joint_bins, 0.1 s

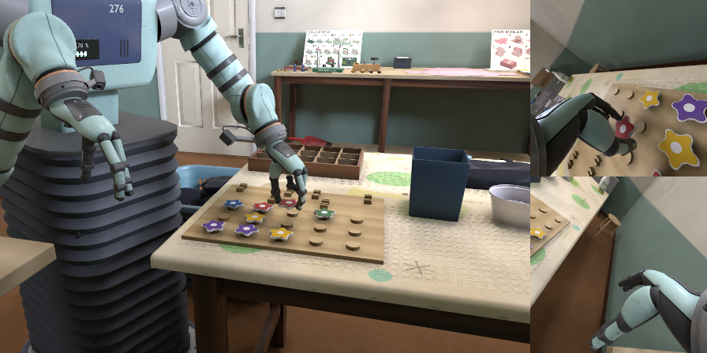R joints 23 15 -7 140 68 -149 82, 420 -197 170, 0 0 -100, 100 0 0, 81, tips 13 -10 103, 18 89 104, 3 89 105. L joints 31 30 -36 114 41 -103 84, 486 135 53, 0 0 -100, -100 -2 0, 22, tips 13 -15 104, 12 -63 105, 6 -37 55. Torso joints 195. Base. Camera 936 -476 364, -61 73 -32, 77 64 0

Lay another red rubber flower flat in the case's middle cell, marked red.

128 128 128 128 128 128 128 255 128 128 128 128 128 128 128 128 128 123 136 133 137 134 129 124 22 128 127 128 128 129 128 128 127 127 128 128 128 128
